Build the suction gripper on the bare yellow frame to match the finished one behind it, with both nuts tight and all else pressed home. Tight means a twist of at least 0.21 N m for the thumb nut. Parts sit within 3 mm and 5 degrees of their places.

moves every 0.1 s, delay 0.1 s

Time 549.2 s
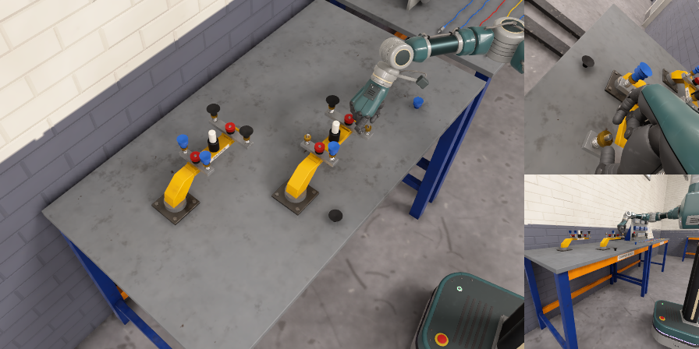C556 R570791491499600498431498427022t516521607i517571608m507544566r490542558l478540554e664747529

R483486459507498507500t500497500i499505500m499500505r500498504
R479497450510498510500m499499504r500498503l501499504
R478508447512498512500r500499503
R479517448513498514500m500500502e472494480
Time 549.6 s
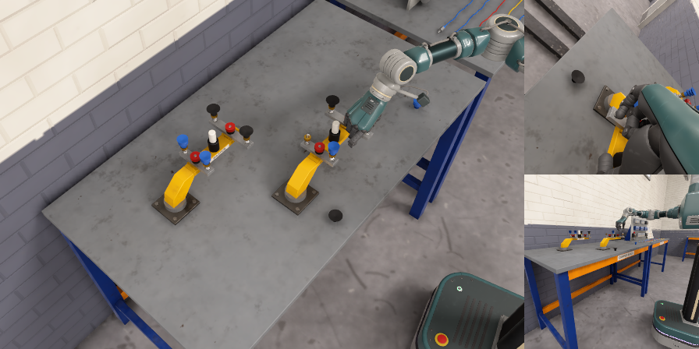C556 R561787474488599509433499426030t516516607i516578608m506543573r490539563l479539559e656742525

R481527452513498515500
R483533455513498515500r500501501
R484539459512498515500r500501501
R485541461511498514500r500501501
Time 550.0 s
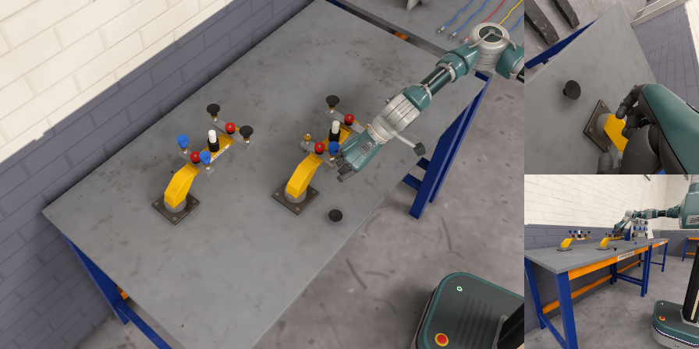C556 R552798456468591527435500424030t516516607i516578608m506544574r490540565l479539559e645741516

R487541465509498512500
R488536469508498510500
R491527477506499507500
R494519484503500504500
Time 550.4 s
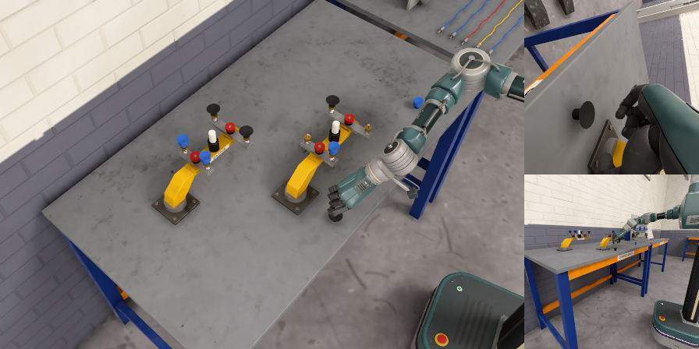C556 R545815441453580538438500422030t516516607i516578608m506544574r490540566l479539559e634756503

R497510492501500502500
hold
hold
hold
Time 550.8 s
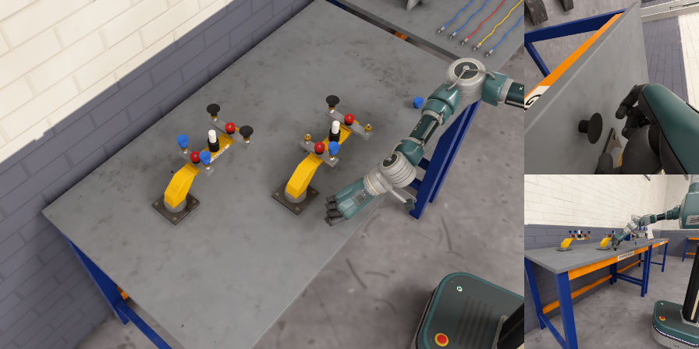C556 R544818439452579538438500422030t516516607i516578608m506544574r490540566l479539559e633759501

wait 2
R501500500
hold
R501500500
hold
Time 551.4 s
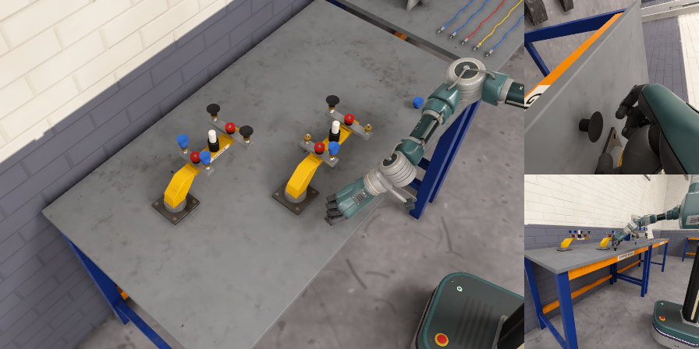C556 R545818440452579538438500422030t516516607i516578608m506544574r490540566l479539559e633759502

R500500499
R500500498
R500501496
R500503494
R500509494
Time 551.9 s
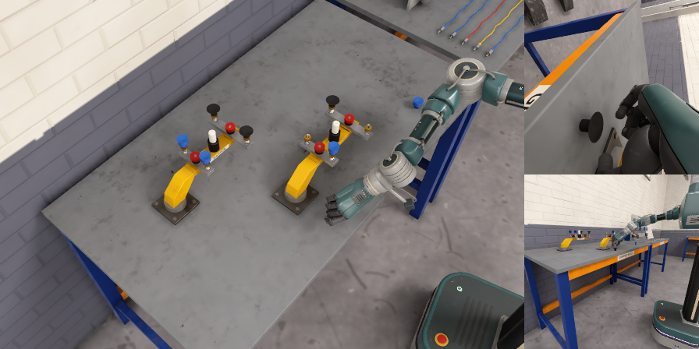C556 R544818439452579538438500422030t516516607i516578608m506544574r490540566l479539559e633759501

R500515497e498508495
R500517499e499509496
R501516499e500509497
R501512498
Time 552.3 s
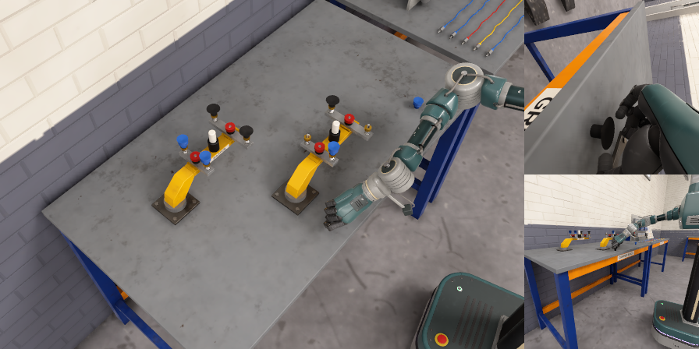C556 R544824438452579538438500422030t516516607i516578608m506544574r490540566l479539559e633763500

R500508499
hold
R501501499
hold
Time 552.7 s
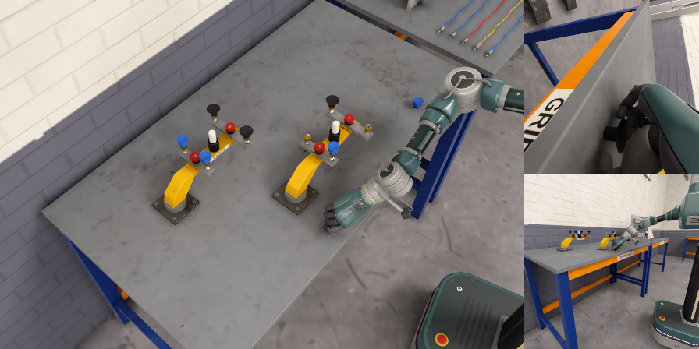C556 R544827438452579538438500422030t516516607i516578608m506544574r490540566l479539559e633764499

hold
Rt500502499i500497500
Rt501504499i501495500
Rt501504499i501495500
Rt501505500i501495500
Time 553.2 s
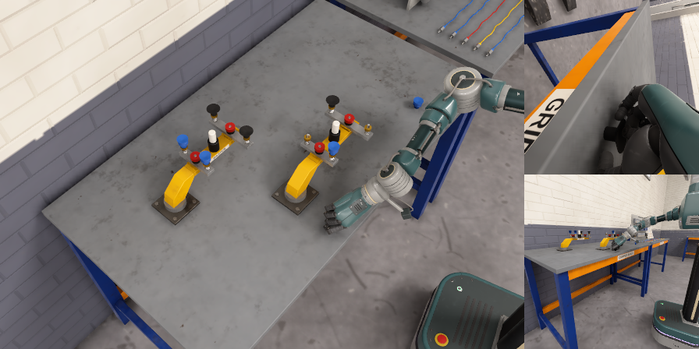C556 R544827438452579538438500422026t516518606i516575608m506544574r490540566l479539559e633764499

Ri500495500
Ri500495500
Rt500502500i500495500
Ri501495500
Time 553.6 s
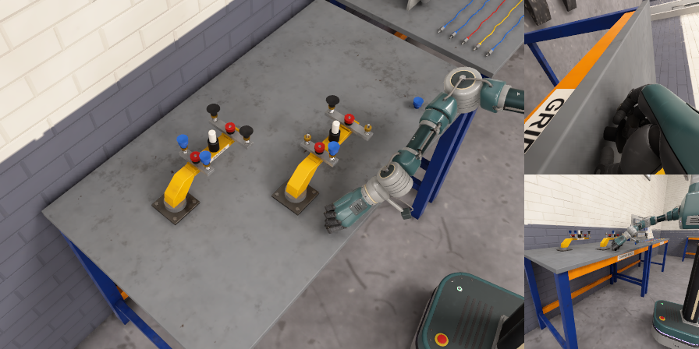C556 R544827438452579538438500422018t517523607i517568608m506544574r490540566l479539559e633764499

Rt500503500i500495500
Rt501504500i501495500
Rt501504500i501495500
Rt501504500i501495500
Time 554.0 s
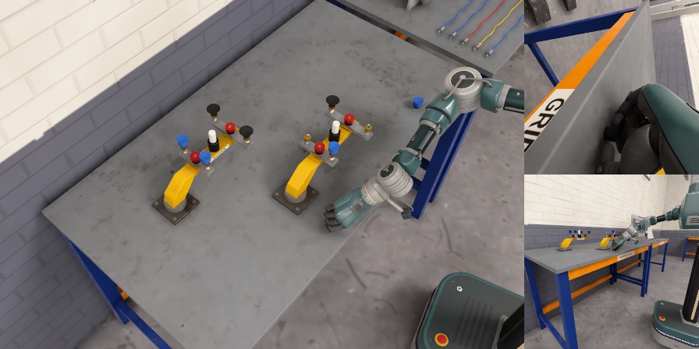C556 R544827438452579538438500422011t518527607i518562608m506544574r490540566l479539559e633764499

Rt500504500i500495500
Rt500504500i500497500
Ri500501500
Rt500501499i500497499
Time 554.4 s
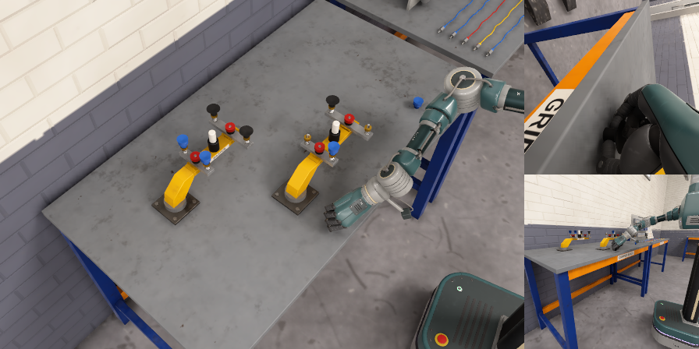C556 R544827438452579538438500422006t518531607i518559608m506544574r490540566l479539559e633764499

R501499499t500502498i501495497m500500497r500500498l500501498
R501493499t500504497i501493496r500500497l501500497
R501485501t500503498i501495497m500500497r500500497l501500497
R504476508t500501500i500497500m500500497r500500497l501500498
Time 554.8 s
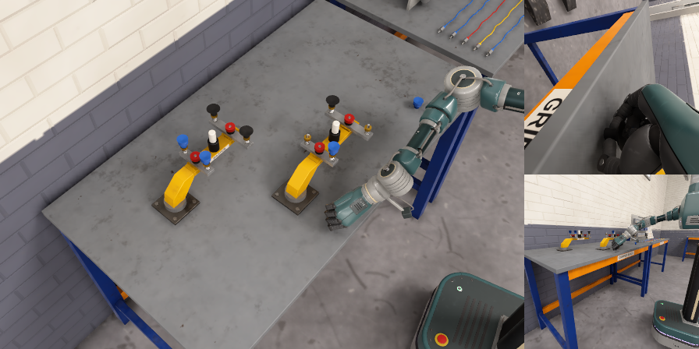C556 R544825438452579538438500422003t518533605i519557607m506544571r490540563l479539557e633764499

R508470516m500500497r500500497l500500498
R512466525m500500497l500500498
R514464531i501496498m500500497r500501498l500501498e519472528
R516464534i501495497e522470528
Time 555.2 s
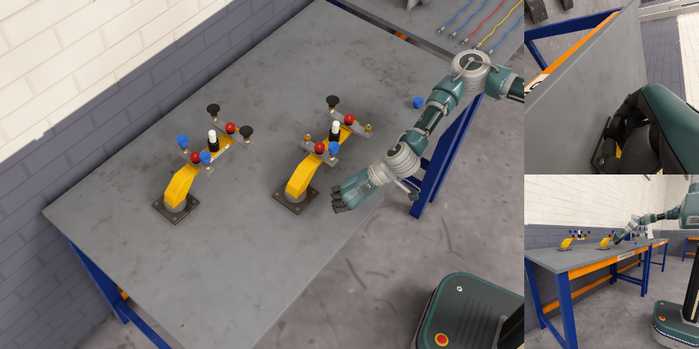C556 R549811449452579538438500422004t518532606i518558609m506544567r490540560l479540554e639753510

R516464534t500502499m500501498l500501499e524469527
R516464534t500503499i501494497m500501498r500501498l500501498
R516464534t500503498m500501498
R516465535501500500500t500504498i501493496m500500498r500501498l500501498
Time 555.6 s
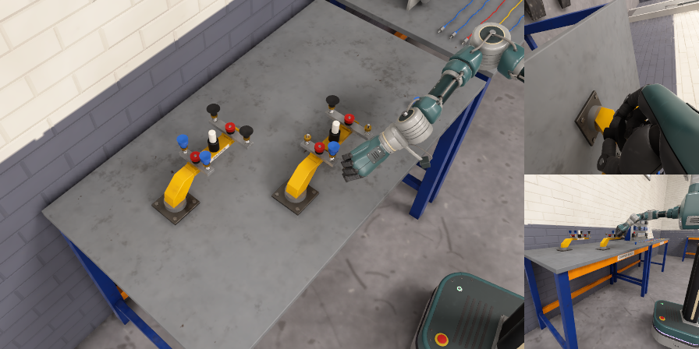C556 R556795464452579538438500422004t518533607i518558609m506545564r490542558l478541552e651741521

R517468536
R518474539m500500499r499501499e535482519
R519481541t500503498r499501499e537486518
R518491540t500501499i501495498e534493515
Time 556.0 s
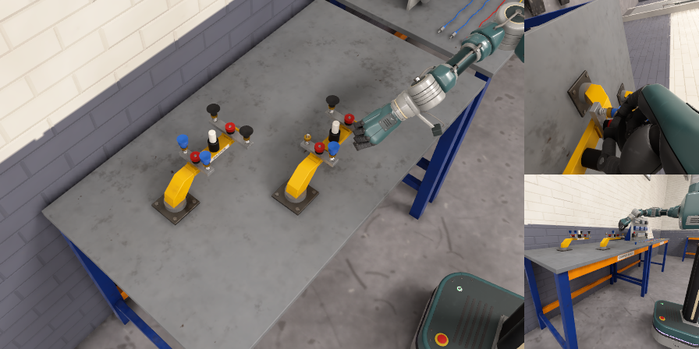C556 R562785478451578538438500422004t518533606i518558608m506545563r490542557l478542551e662734527

R516499535t500500499i501496498m500500502r500500501l501499501e531500513
R512504526t499500499r500499502l501499502e521503508
R508505517m500499503
R504503507r500500501
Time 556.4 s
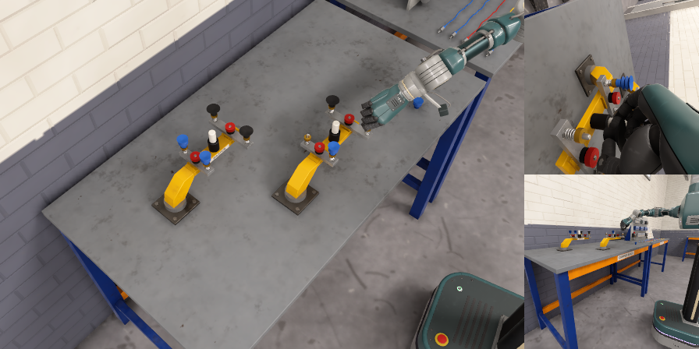C556 R569785493451579538438500422004t518532606i519558609m506544565r490542558l479541553e676733533

hold
hold
hold
hold
hold
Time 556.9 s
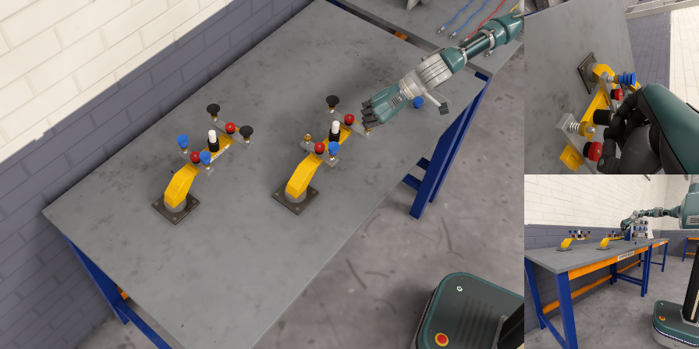C556 R569785494452579538438500422004t518532606i519558609m506544566r490542559l479541553e677734534

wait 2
R500502498498500501500
R501505497496500503500
R501507498495500503500
R501506498495500503500
R500505498496500503500
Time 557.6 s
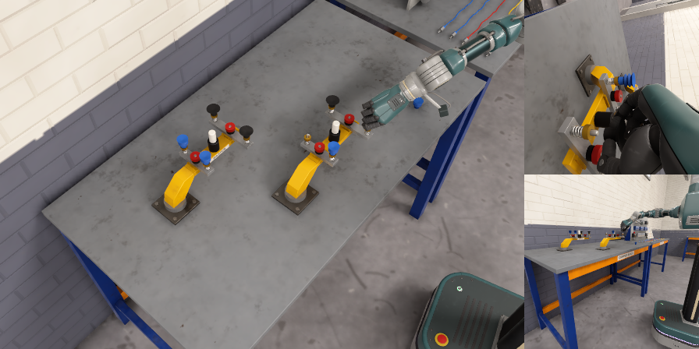C556 R569787493449579534438494422004t518532606i519558609m506544566r490542559l479541553e678737535

R500504498497500502500
hold
hold
hold
